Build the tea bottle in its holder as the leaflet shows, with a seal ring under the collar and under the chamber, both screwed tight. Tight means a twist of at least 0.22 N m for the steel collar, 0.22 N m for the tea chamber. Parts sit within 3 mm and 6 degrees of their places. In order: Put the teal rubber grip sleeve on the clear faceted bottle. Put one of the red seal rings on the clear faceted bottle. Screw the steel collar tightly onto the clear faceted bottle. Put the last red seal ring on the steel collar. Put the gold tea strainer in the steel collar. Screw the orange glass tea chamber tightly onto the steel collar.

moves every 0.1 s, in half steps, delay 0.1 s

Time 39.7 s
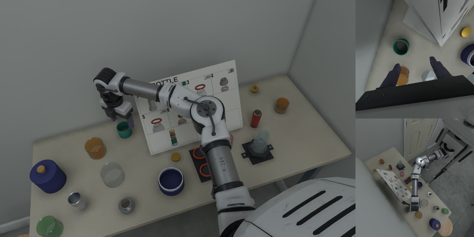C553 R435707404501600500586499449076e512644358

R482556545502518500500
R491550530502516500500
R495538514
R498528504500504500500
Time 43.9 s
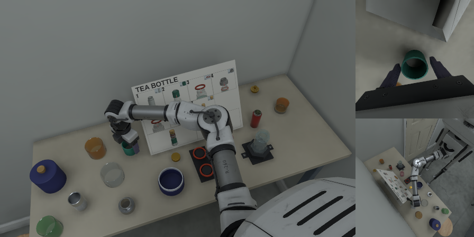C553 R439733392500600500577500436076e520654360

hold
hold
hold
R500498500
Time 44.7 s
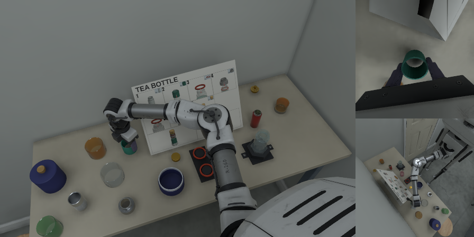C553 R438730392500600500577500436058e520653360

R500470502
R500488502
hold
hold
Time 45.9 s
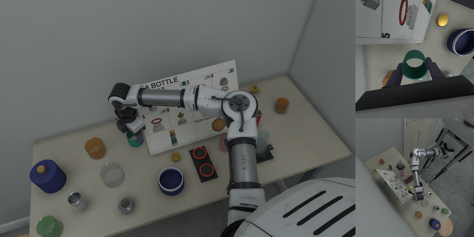C553 R452705385500600501572501431058e535638358

R602466463498508498500
R606474467498508498500
R607480473498506500500
R609482477498508500500
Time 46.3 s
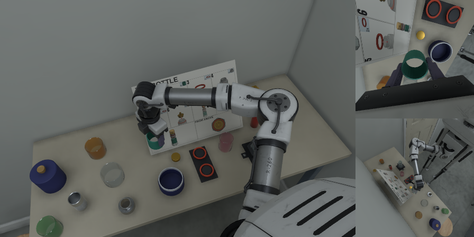C553 R470699378500600501568501427058e557631352

R609484477500508500500
R609484479500508498500
R609482485498508498500
R609478491498508500500
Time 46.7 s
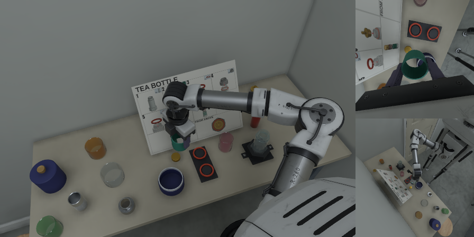C553 R496695373500600501564501423058e577628340

R610482495498508500500
R610486499500508500500
R610490501500508498500
R608490505500508498500
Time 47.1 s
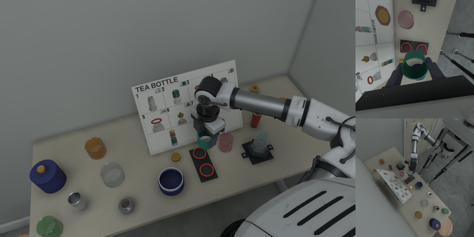C553 R519692372499600500559501419058e593627325

R607492515500508500500
R609494525500508500500
R611496529498506500500
R611498531500506498500
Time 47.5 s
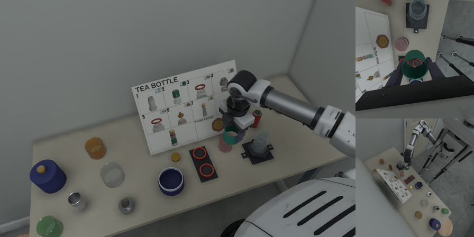C553 R541690376500600500555501416058e603629312

R607504533500508498500
R599510531500508498500
R581514528500508500500
R561518525500508500500
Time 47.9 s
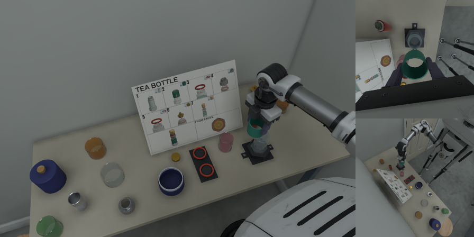C553 R563691382500600500550500414058e608632305

R537524518500508500500
R519526511502506498500
R508522504
R504514498
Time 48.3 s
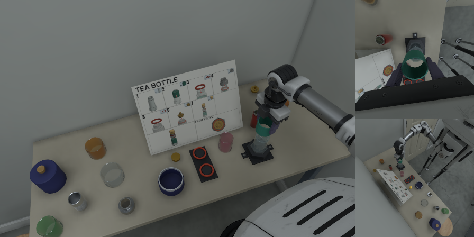C553 R570696386500600500546500411058e609635304

R500508498
R500504498
R500502500
hold
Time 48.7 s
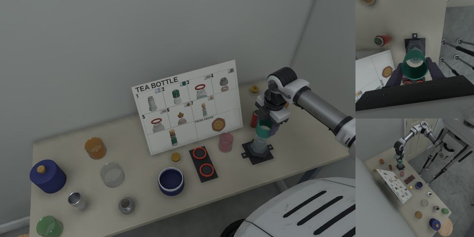C553 R570698385500600500546500411058e609636304

R500500500
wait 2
R500506496
R498514494
R498524496
R500528500
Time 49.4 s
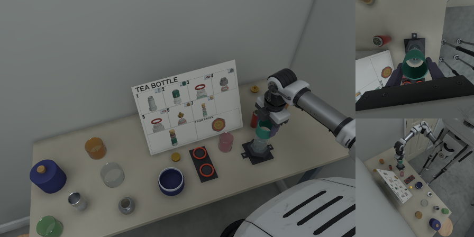C553 R570699385500600501546500411058e610637303

R500526500
R500520500
R500516500
R500514500
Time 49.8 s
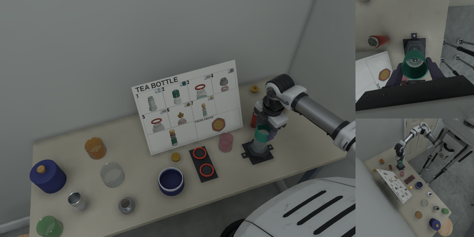C553 R570704385500600500546500411058e610639304

R500510500
hold
hold
hold
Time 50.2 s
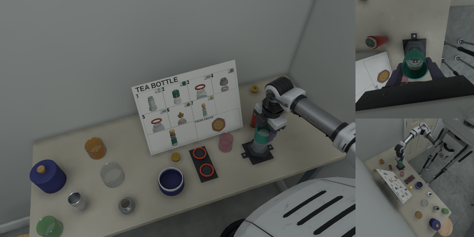C553 R570706385500600500546500411058e610640304

R500514498
R502530498
R502546498
R502554500
R500556502
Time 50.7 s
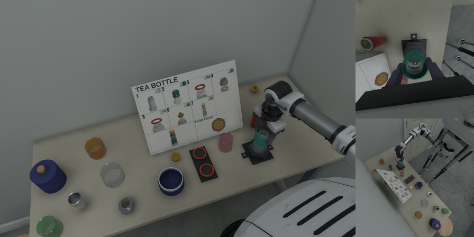C553 R570712384500600501546500411058e611643304

R500550502
R498536500
R498522500500500500518
R500510500
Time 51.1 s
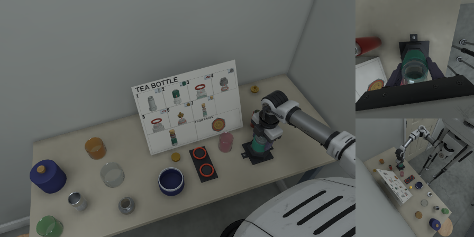C553 R570722385500600500546500411058e611648305

hold
hold
hold
hold
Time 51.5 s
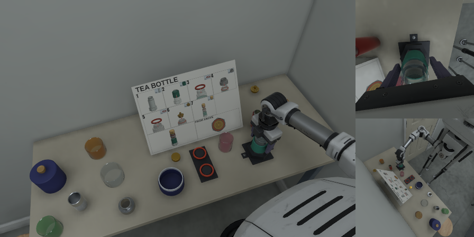C553 R570723385500600500546500411076e611649305

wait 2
R500478498500496500500
R500454498500490500500
R500426498500486500500
R498410496500482500495
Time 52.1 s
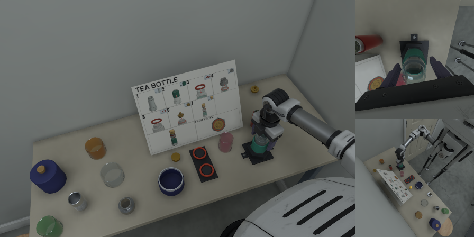C553 R570719384500600500549500413076e611646305

R482404493500482500500
R461412486498482500500
R433444475498482500500
R412480466500482500500
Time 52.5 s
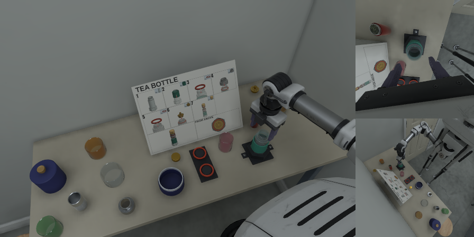C553 R565698382500600500561500421071e610637303

R398512457500482502500
R396528453500482502500
R400540457498482500500
R402546465500482500500
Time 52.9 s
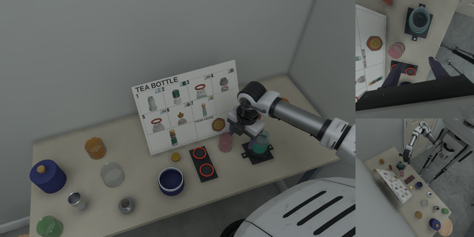C553 R544701373500600501571500429071e608635307

R405556467500482500500
R411564468500482502500
R421564470500482502500
R433564475500482502500
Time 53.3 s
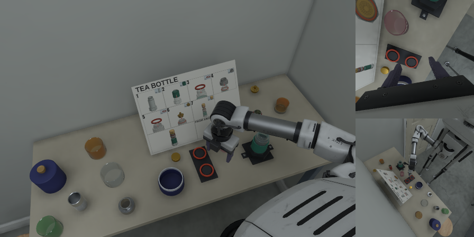C553 R527711367500600500578500438071e602639318

R453558480500484500500
R471550487500486500500
R486538491
R496528496
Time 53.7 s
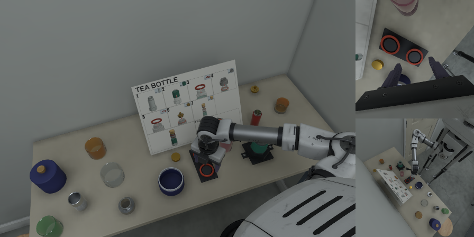C553 R516725363500600500586500448071e597645327

R502518500
R504510502
hold
hold
